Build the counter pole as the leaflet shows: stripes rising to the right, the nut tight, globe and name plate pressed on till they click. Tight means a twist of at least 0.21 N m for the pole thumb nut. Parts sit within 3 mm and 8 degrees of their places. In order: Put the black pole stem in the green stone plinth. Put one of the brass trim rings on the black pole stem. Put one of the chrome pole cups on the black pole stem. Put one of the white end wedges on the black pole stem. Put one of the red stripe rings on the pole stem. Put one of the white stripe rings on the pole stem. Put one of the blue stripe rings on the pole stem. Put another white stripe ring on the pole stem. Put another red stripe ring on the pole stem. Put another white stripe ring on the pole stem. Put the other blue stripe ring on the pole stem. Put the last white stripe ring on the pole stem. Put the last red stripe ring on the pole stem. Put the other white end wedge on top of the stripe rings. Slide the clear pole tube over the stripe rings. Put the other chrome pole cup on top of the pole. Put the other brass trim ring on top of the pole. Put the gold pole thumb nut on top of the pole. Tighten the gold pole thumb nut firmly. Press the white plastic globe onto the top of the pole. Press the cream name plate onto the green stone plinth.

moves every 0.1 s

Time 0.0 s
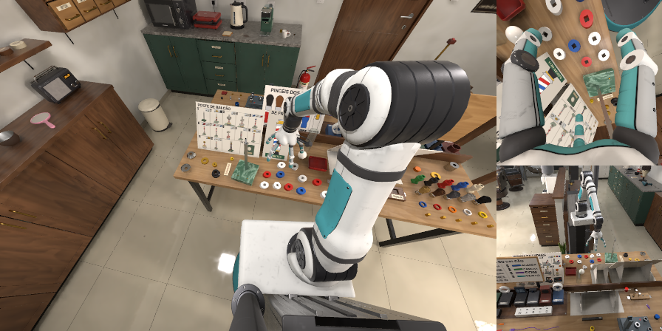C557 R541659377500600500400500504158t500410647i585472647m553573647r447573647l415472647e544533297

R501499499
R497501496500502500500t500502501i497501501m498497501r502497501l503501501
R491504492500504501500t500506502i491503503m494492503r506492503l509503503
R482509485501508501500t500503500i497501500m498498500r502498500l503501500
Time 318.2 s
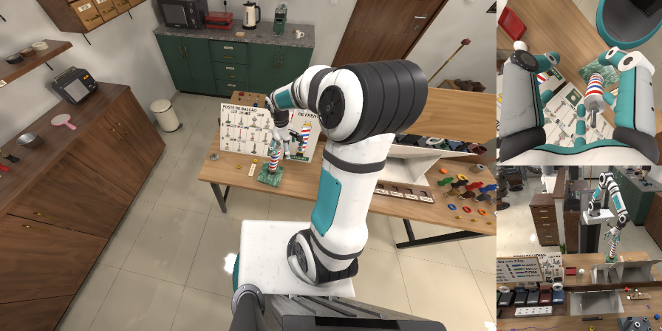C557 R545653376532594488411534531097t500442647i555482647m529548646r471547646l445482647e539536301

Rt500497500i503499500m507502501r494502501l497499500
Rt500491500i508497500m507506500r493506500l492497500
hold
hold
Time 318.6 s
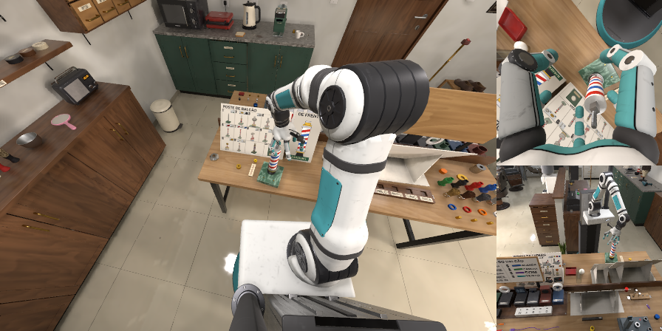C557 R545653376532594488411534531110t500436647i560480647m537551647r464551647l440480647e539536301

hold
Ri501500500l499500500
Rt500499500i502500500m501501500r499501500l499500500
Rt500496500i505499500m503504500r497504500l495499500
Rt500496500
hold
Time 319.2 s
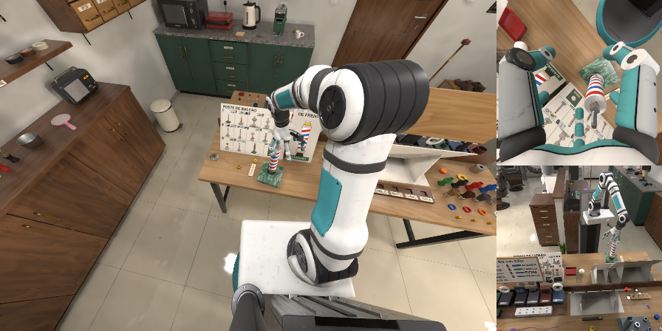C557 R545653376532594488411534531120t500432647i565479647m540555646r461555646l435479647e539536301

hold
hold
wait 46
R506495497
R512490495
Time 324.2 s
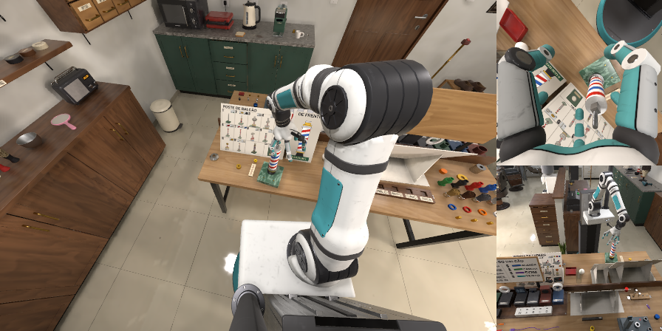C557 R546652376532594488411534531122t500431647i566479647m541556646r460556646l434479647e540536301

R520484493500501500500
R527480493t500502500i498500500m499498500r501498500l501500500
R532484498501503501500l503501500
R535493505501507502500t500504500l501500500
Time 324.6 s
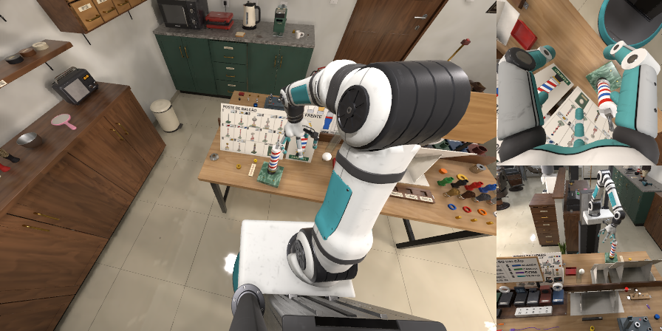C557 R558645375530594487412533535119t500433647i564479647m540555646r461555646l435479647e543533296

R536504514501510503500t500504500i496501500m497496500r503496500l504501500
R536512520502512503500t500505500i494502500m496494500r503495500l506502500
R537516523502513503500t500507500i491503500m497495500r503495500l509503500
R538517524503514504500t500508500i495502500m496495500r504495500l505502500
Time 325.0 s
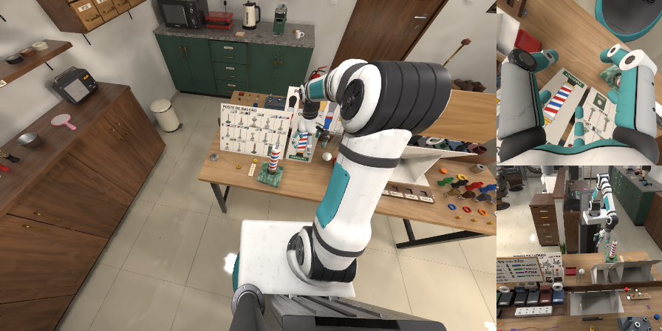C557 R573651384523596484419528551106t500440647i558481647m536550646r464550646l442481647e549537305

R539518524504514504500t500507500i494502500m497496500r505493500l506502500
R540519525504515503500t500506500i494502500m496495500r504495500l506502500
R540519525504515503500i492503500m495493500r504494500l508502500
R538518524504514503500t500505500i490503500m494492500r503495500l510503500
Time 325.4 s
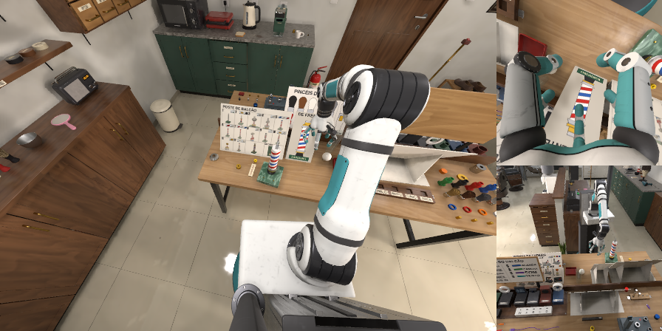C557 R589659395514598485431521569091t500447647i551483647m532543646r468543646l449483647e558546316

R529513518503510502500t500505500i495502500m497496500r503496500l505501500
R519507511502507501500t500505500i495502500m497496500r503496500l505502500
R509502505t500505500i497501500m498497500r503496500l503501500
Rt500502500m499498500r501499500
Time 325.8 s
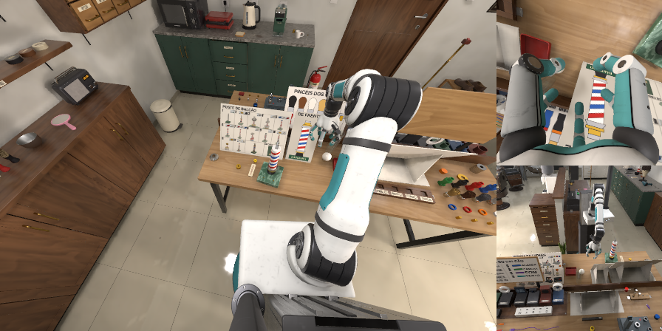C557 R596663399511598486437518575079t500453647i545485647m528539646r472539646l455485647e563552322

R499499499501500500500t500505499i493502499m496494499r504495499l508502499
Rt500501500i499500500m499499500r501499500l501500500
hold
R501494499e500496501
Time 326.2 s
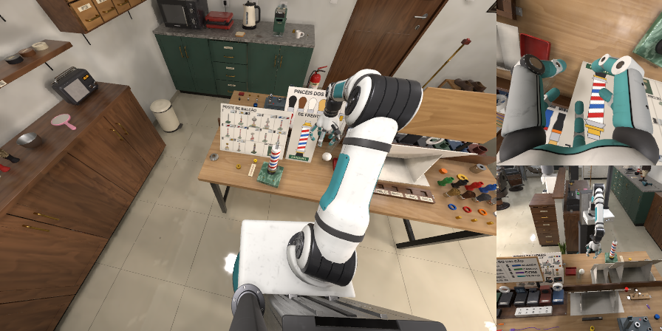C557 R596663399511598486437518576075t500454647i543486647m527537646r473537646l457486647e563552322

R501486499e500488501
R500478499e500481501
R500475499e500479501
R500477499e500480501
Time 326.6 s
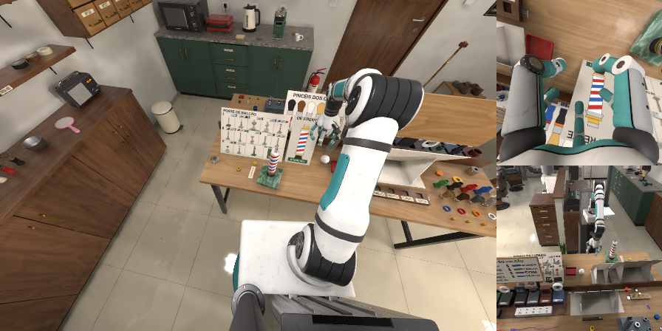C557 R596661399511598486437518575076t500454647i543486647m527537646r473537646l456486647e563553321

R500483499e501483502
Re501491503
hold
hold
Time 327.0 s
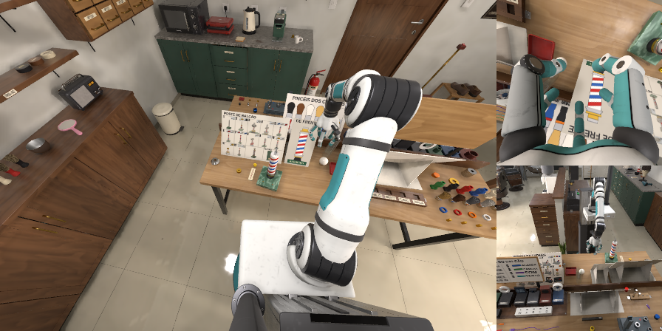C557 R596663399511598486437518575076t500454647i543486647m527537646r473537646l456486647e563552322

hold
hold
R506501503501502501500
R513504508501505501500
R524509515502509502500
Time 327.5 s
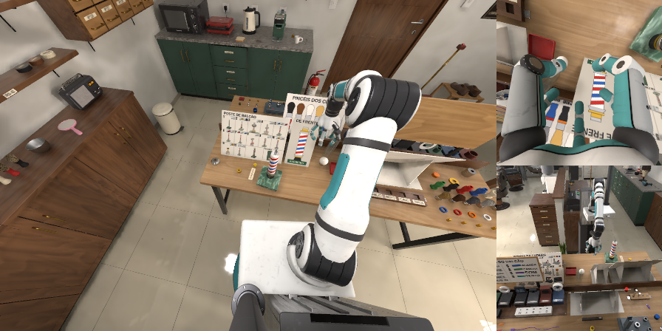C557 R598664401510599487439517578076t500454647i543486647m527537646r473537646l456486647e565554324

R533511521504512502500
R539514524505514502500
R541514525505515502500
R541515526505515502500
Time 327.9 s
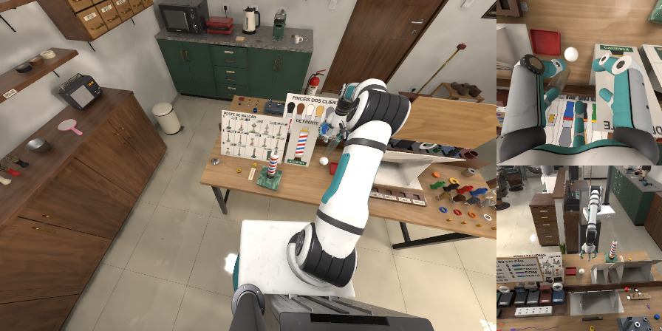C557 R613670412504599491455510589076t500454647i543486647m527537646r473537646l456486647e574567331

R540515526506515502500
R538516525506515501500
R535515523505514500500
R527514517504510500500
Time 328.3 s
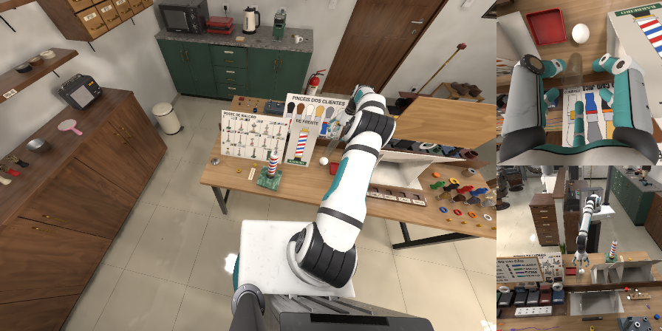C557 R630677423500600497476503597076t500454647i543486647m527537646r473537646l456486647e584588337

R519513512503507500500
R510509506502504500500
R502506501
hold
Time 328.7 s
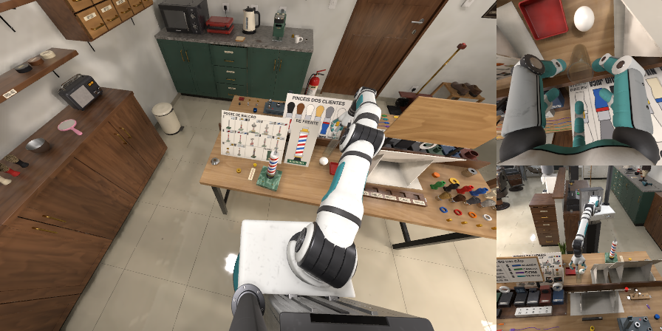C557 R635681426500600499482501598076t500454647i543486647m527537646r473537646l456486647e587599338

hold
hold
hold
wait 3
R498499498
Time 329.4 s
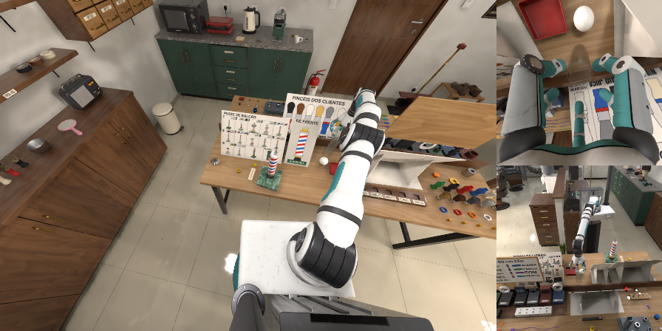C557 R635681426500600500482500598076t500454647i543486647m527537646r473537646l456486647e587599338

hold
hold
hold
R498503498
R497507496
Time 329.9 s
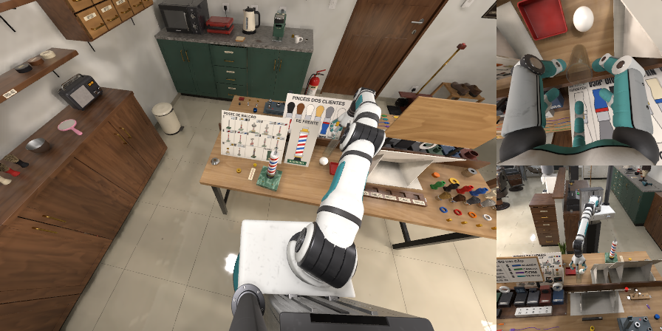C557 R634682426500600500482500598076t500454647i543486647m527537646r473537646l456486647e587598338

R497512495
R498516496
R498518497
R498517498
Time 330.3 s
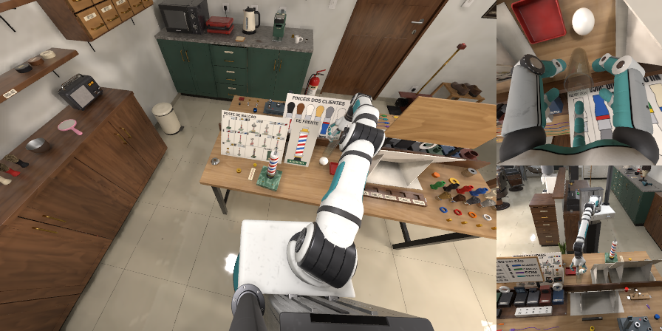C557 R634689425500600500482500598076t500454647i543486647m527537646r473537646l456486647e587599339

R499513498
R499508499
R500502499
hold
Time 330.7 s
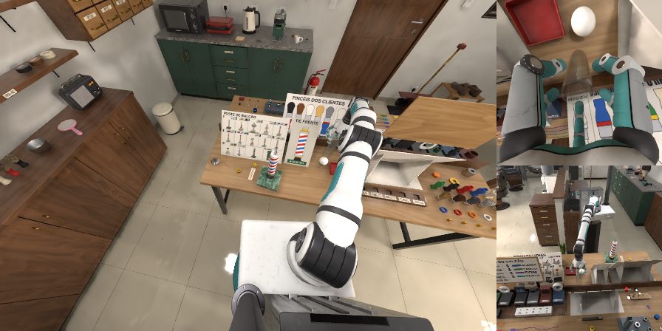C557 R633693425500600500482500598076t500454647i543486647m527537646r473537646l456486647e587601339

hold
Rt500502500i498501500m499499500r501499500l502501500
Rt500501500i499500500m500499500l501501500
Rt500505499i494502499m496495499r504495499l507502499
Rt500502500i499501500m500499500r500499500l501501500
Rt500501500l501500500
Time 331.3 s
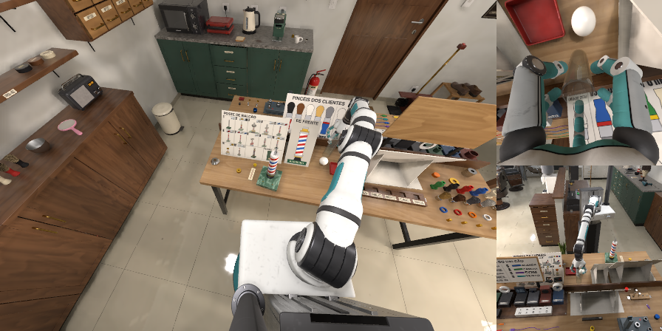C557 R634693425500600500482500598069t500458646i540487646m525534646r475535646l460487646e587601339

Rt500506499i492503498m495494499r504494499l508503498
Rt500501500i499500500m499500500r500500501l501500500
Rt500504500i497501500m498498500r502497500l503501500
Rt500501500i499500500m499499500r501499500l501500500
Rt500507498i491503497m494492497r506492497l510503497
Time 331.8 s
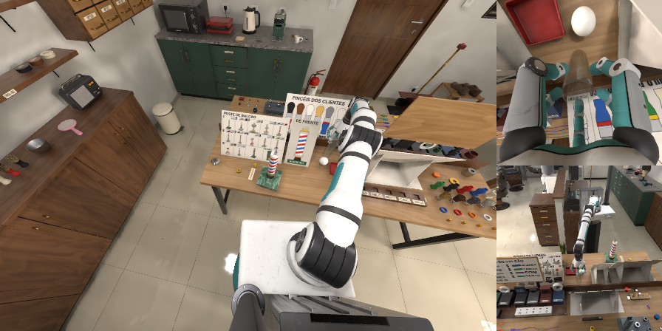C557 R634693425500600500482500598063t500462646i537488646m523532646r476532646l463488646e587601339

Rt500501500i499500500m500499500r501499500l501500500
Rt500502500i498501500m499498500r502498500l502501500
Rt500506499i493502499m496494499r505494499l507502499
Rt500501501i500500501m500500501r500500501l500500501
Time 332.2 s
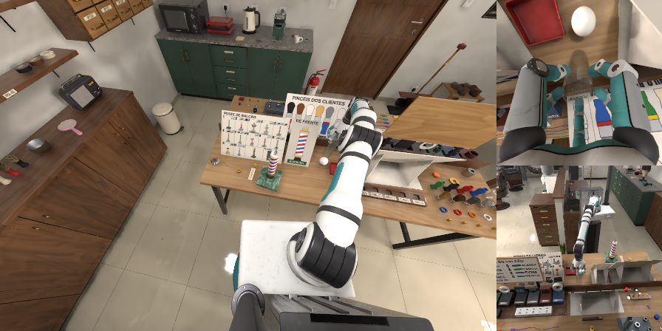C557 R634693425500600500482500598053t500466646i532490645m520528645r480528645l468490645e587601339

Rt500499501i502499501l498499501
Rt500502500i496501499m498498500r502496499l504501499
Rt500511496i485505494m491488495r509487494l515505494
Rt500515494i480506492m488483492r513483491l520507491
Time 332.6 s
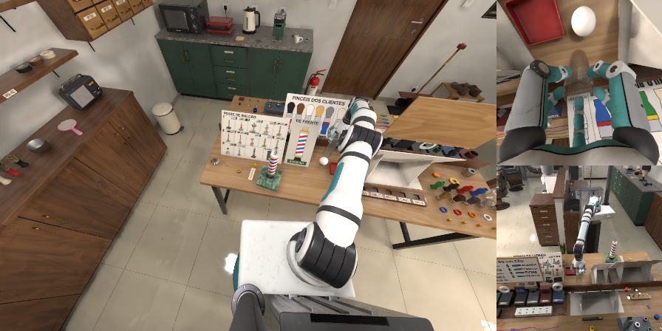C557 R634693425500600500482500598047t500468646i530490645m518525645r481526645l470490645e587601339

Rl518506492
hold
hold
Rm490487493r510485492
Ri482505492
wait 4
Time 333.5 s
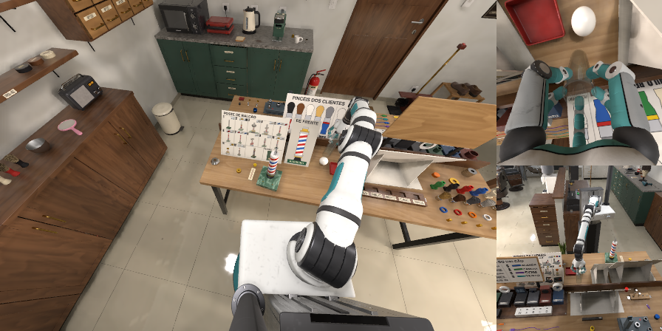C557 R634693425500600500482500598045t500469645i530491645m518525645r482525645l471490645e587601339

R499497498
R499494498
R499490499
R499487499
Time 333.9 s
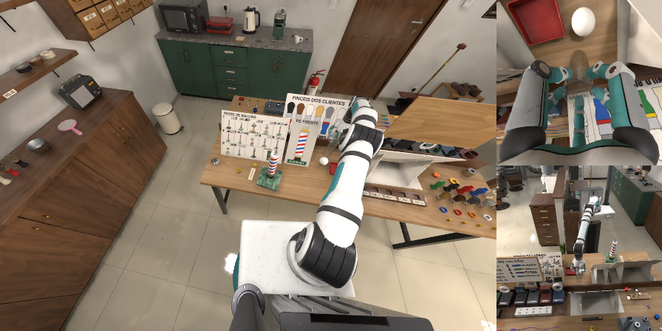C557 R633691425500600500482500598045t500469645i530491645m518525645r482525645l471490645e587600339

R499486499
R499487499r509485493
R499492499
hold
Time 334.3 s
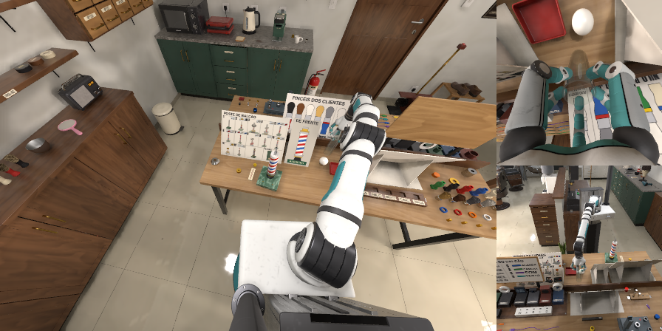C557 R633687425500600500482500598045t500469645i530491645m518525645r482525645l471490645e586597338

hold
R496492497
R492484494
R483473490
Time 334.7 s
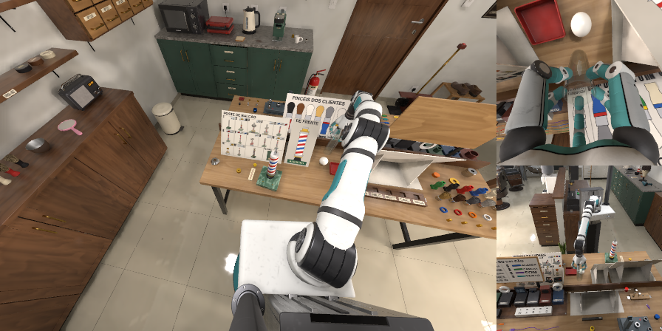C557 R631683424500600500482500598045t500469645i530491645m518525645r482525645l471490645e585593337

R474466486
R466460483
R463459481
R463458481
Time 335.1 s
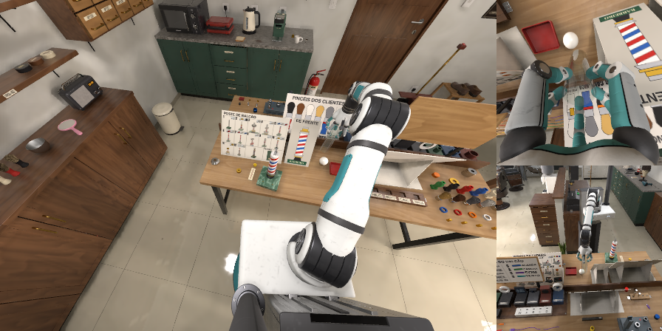C557 R617667417500600500482500598045t500469645i530491645m518525645r482525645l471490645e578570331

R463459482500500501500
R464459482
R464459481500501501500
R464458481500502501500
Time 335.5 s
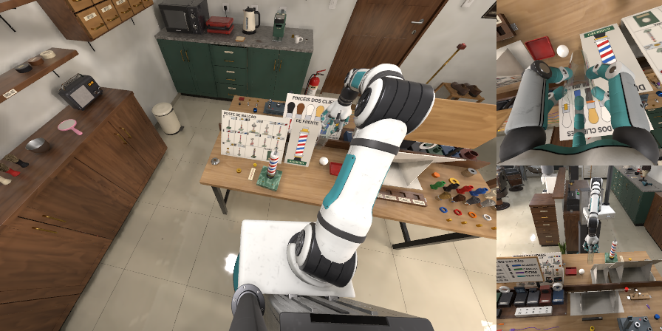C557 R602650409500600501483499599045t500469645i529491645m518525645r482525645l471490645e568553321

R464459482500503502500
R464459482500503503500
R464459482501503503500
R465459482501504502500i481504491m491487493r509484492l517507492
